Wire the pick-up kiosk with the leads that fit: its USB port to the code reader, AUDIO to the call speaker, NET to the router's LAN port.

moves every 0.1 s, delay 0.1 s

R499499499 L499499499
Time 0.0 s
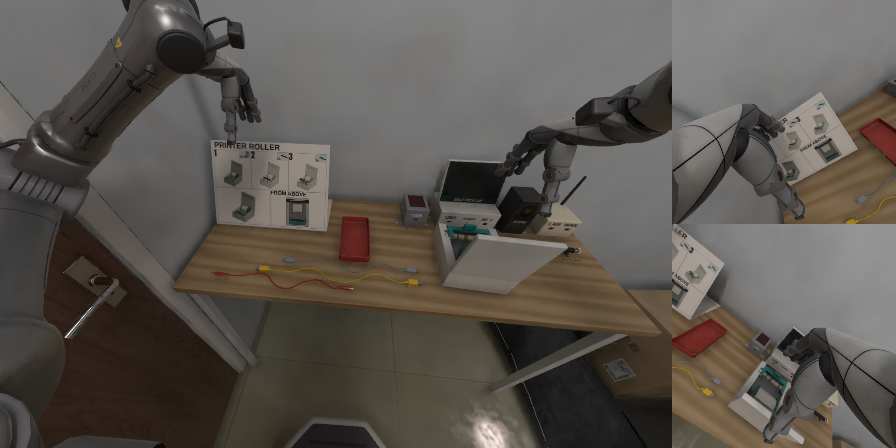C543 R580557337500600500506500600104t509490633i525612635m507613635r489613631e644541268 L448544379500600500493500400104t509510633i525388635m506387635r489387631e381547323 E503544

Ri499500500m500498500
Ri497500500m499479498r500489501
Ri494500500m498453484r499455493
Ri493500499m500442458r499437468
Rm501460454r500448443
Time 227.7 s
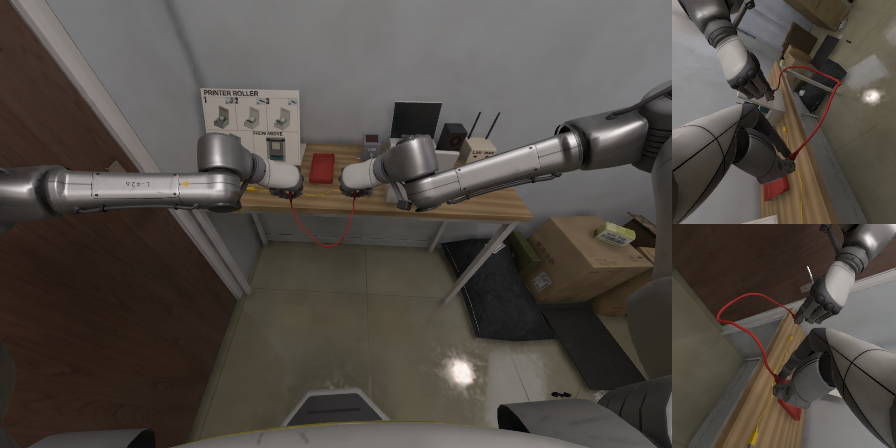C547 R510604378506584553400501510000t517539634i518561636m507548568r489546560e608529321 L464604375493587549401500486000t517461634i518440636m507451568r489453560e367547307 E497548

R500480499e498481502 L500480499t500491497e502481502
R500479499e498480502 L500479499t500491497e502480502
R500481498e498482502 L501480498t500491497e502481502
R500484498e499485502 L501484498t500491497e502484502
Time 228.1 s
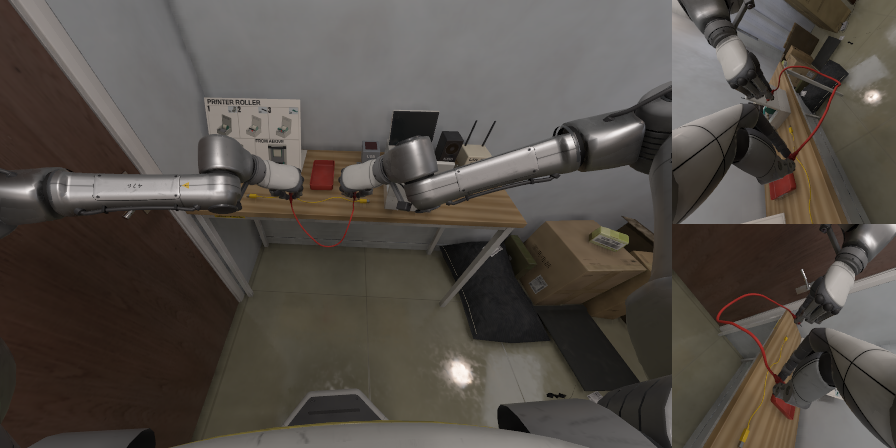C547 R510606378506584553400501510000t517539634i518561636m507548568r489546560e608530321 L464606375493587549401500486000t517461634i518440636m507451568r489453560e367548306 E497548

R500487499e499489502 L500488499t500491497e502488502
R500491499 L500491499t500491497
R501495499 Lt500491498
Lt500491498
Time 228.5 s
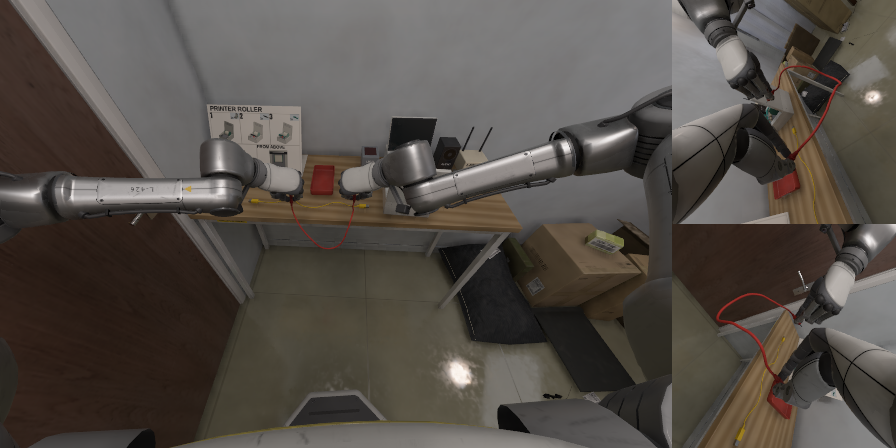C547 R510607378506584553400501510000t517539634i518561636m507548568r489546560e608531321 L464607375493587549401500486000t517461634i518440636m507451568r489453560e367549306 E497548

Rt503515495i503484494 Lt500491497
Lt500491497
L500498499t500491497
Lt500491497
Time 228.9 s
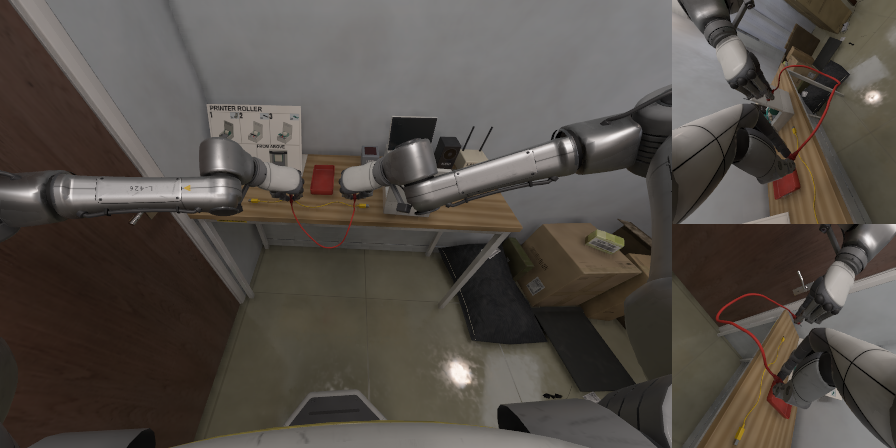C547 R510607378506584553400501510000t517539634i519560636m507548568r489546560e609531321 L464606375493587549401500486000t517461634i518440636m507451568r489453560e367549306 E497548

Lt500491497
Lt500491497
Lt500491497 B504500500
Lt500491497 B510500499
Lt500491497 B518500498
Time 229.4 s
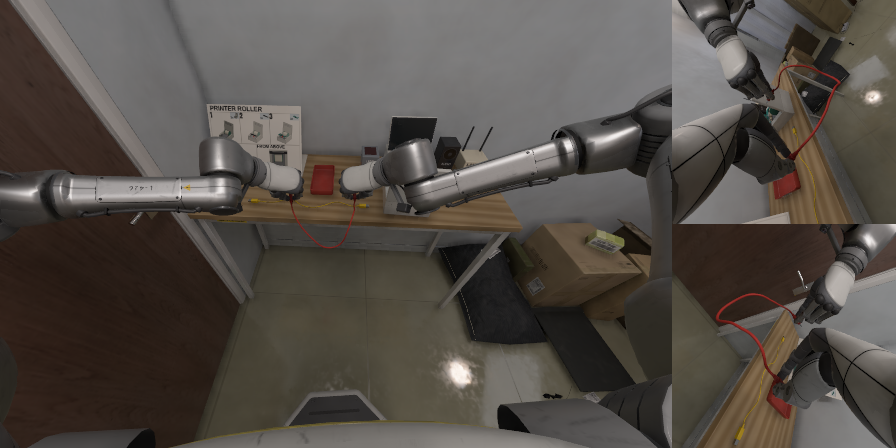C547 R510606378506584553400501510000t517539634i519561636m507548568r489546560e608531322 L464606375493587550401500486000t517461634i518440636m507451568r489453560e367549308 E497548

Lt500491497 B524500497
Lt500491498 B530500497
Lt500491498 B535500496
Lt500491497 B540500496
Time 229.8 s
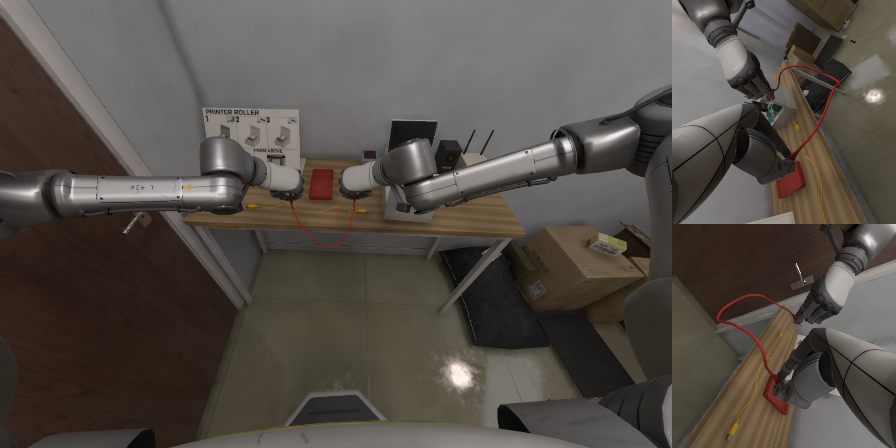C547 R510607378506584553400501510000t517539634i519561636m507548568r489546560e608531323 L464607376493587549401500486000t517461634i518440636m507451568r489453560e367549309 E497548

Lt500491497 B544500496
Lt500491497 B548499495
Lt500491497 B550499494
Lt500491497 B552500495
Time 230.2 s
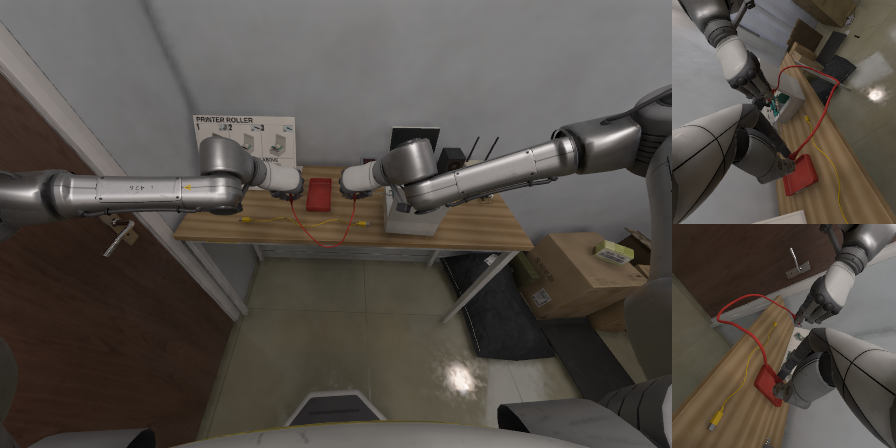C547 R510606378506584553401501510000t517539634i519561636m507548568r489546560e609531324 L464606376494587549401500486000t517461634i518440636m507451568r489453560e368549310 E497548

R500499499 Lt500491497 B554500495
Lt500491497 B554500494
Lt500491497 B552500494
Rt504515495 Lt500491497 B550500495
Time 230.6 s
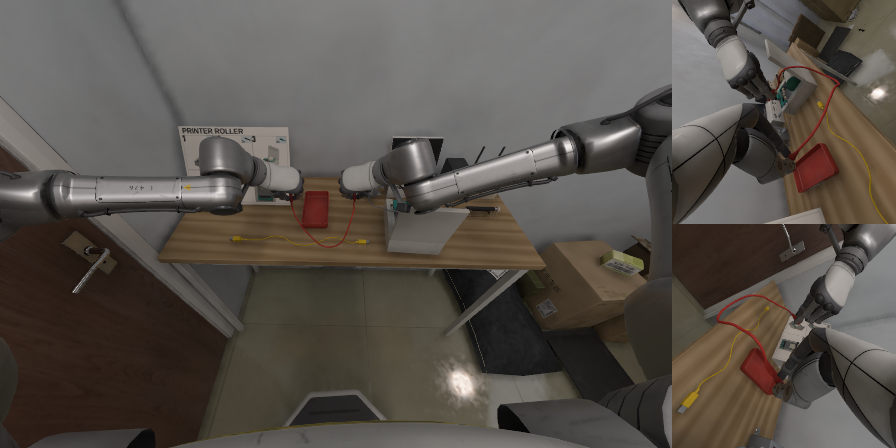C547 R510607378506584553400501510000t517539634i519561636m507548568r489546560e609531323 L464606375493587549401500486000t517461634i518440636m507451568r489453560e367549309 E497548

Rt504515495 Lt500491497 B547500495
Rt504515495 Lt500491497 B544500495
Rt505515495 Lt500491498 B540500496
Rt505515495 Lt500491498 B536499497
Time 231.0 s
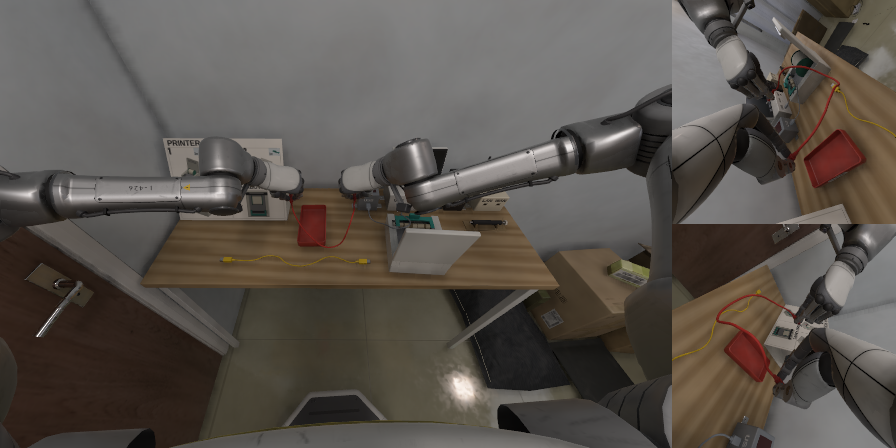C547 R510606377506584553400501510000t517539634i519561636m507548568r489546560e608531322 L464606375493587549401500486000t517461634i518440636m507451568r489453560e367549308 E497548

Rt505515495 Lt500491497 B530500497
Rt505515495 Lt500491497 B524500497
Rt505515495 Lt500491497 B517500498
Rt505515495 Lt500491497 B510500499
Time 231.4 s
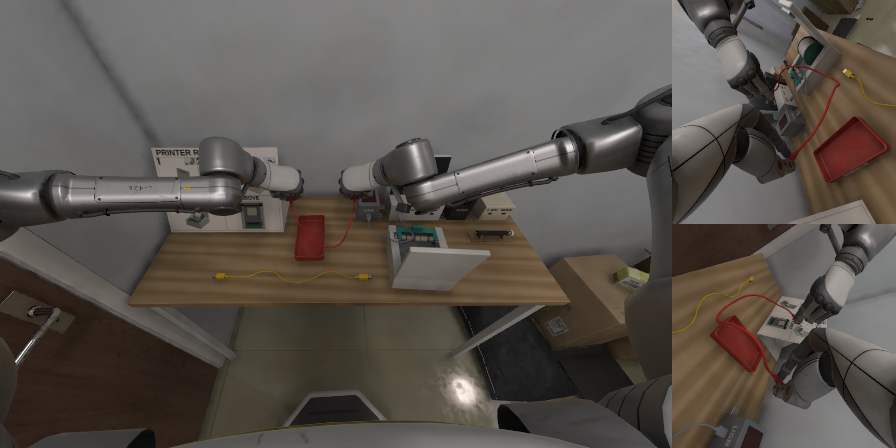C547 R510607377506585553400501510000t517539634i519561636m507548568r489546560e609531320 L464606375493587549401500486000t517461634i518440636m507451568r489453560e367549306 E497548

Rt505515495 Lt500491497 B504499500
Rt505515495 Lt500491497 B503493500
Rt505515495 Lt500491497 B505483500
Rt505515495 Lt500491497 B508472500
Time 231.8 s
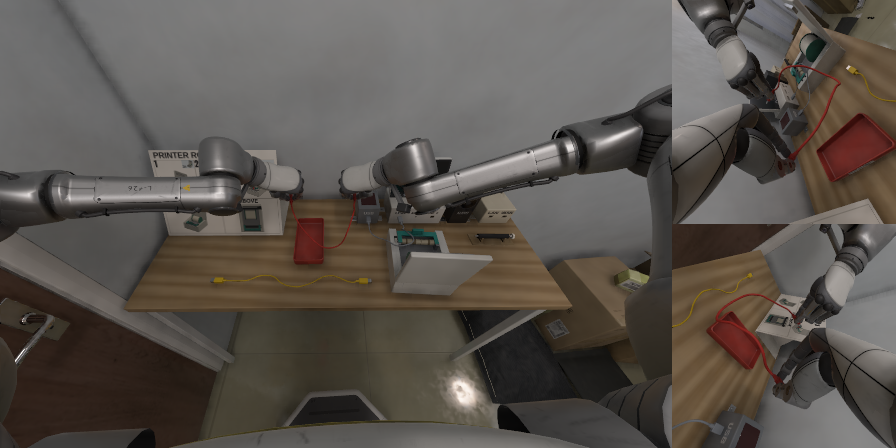C547 R510606378506584553401501510000t517539634i519561636m507548568r489546560e611531322 L465606375494587550401501486000t517461634i518440636m507451568r489453560e370549307 E497548

Rt506515495 Lt500491497 B510461500
Rt506515495 L506500501500500501500t500491497 B513451500
Rt506515495 Lt500491497 B516444500
Rt506515495 Lt500491498 B517440500
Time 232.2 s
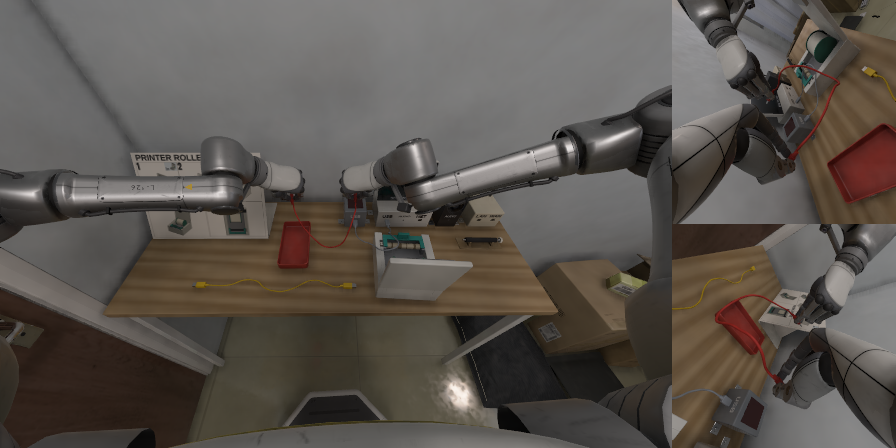C547 R511607378506584553401501510000t517539634i519561636m507548568r489546560e613531322 L465607375493587549401500486000t517461634i518440636m507451568r489453560e371549308 E497548

Rt506515495 Lt500491498 B517437500
Rt506515495 Lt500491497 B518436500
Rt506515495i501484494 Lt500491497 B518437500
Rt506515495 Lt500491497 B517440500
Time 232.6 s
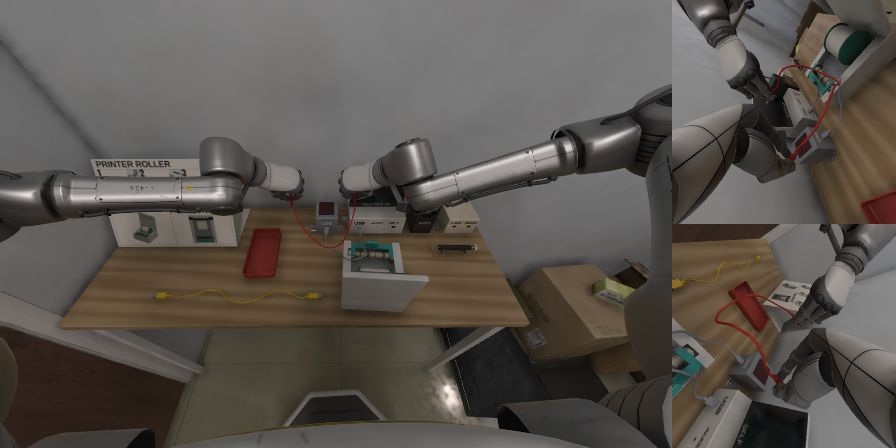C547 R510606378506584553400501510000t517539634i519561636m507548568r489546560e612531322 L464606375493587550401500486000t517461634i518440636m507451568r489453560e371549308 E497548

Rt506515495 Lt500491497 B515446500
Rt506515495 Lt500491497 B513454500
Rt506515495 Lt500491497 B510464500
Rt506515495 Lt500491497 B507475500
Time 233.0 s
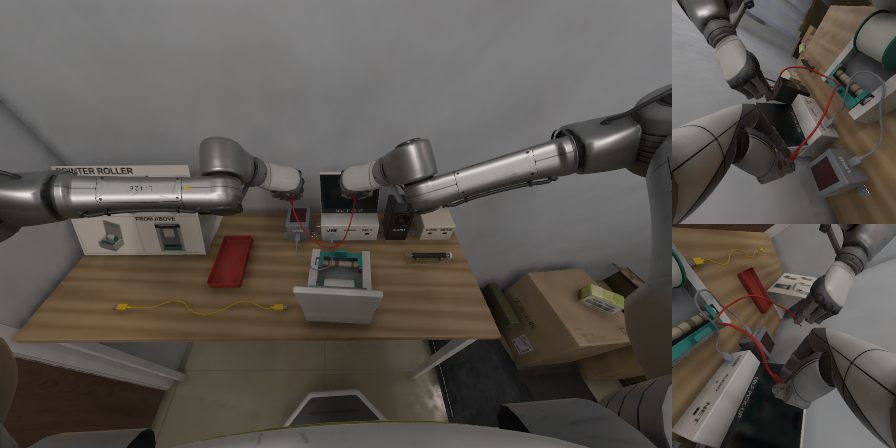C547 R509607378506585553400500510000t517539634i517561636m507548568r489546560e608531321 L464606375493587549401500486000t517461634i518440636m507451568r489453560e367549306 E497548

Rt506515495 Lt500491497 B504486500
Rt506515495 Lt500491497
Rt506515495 Lt500491497
Rt506515495 Lt500491497
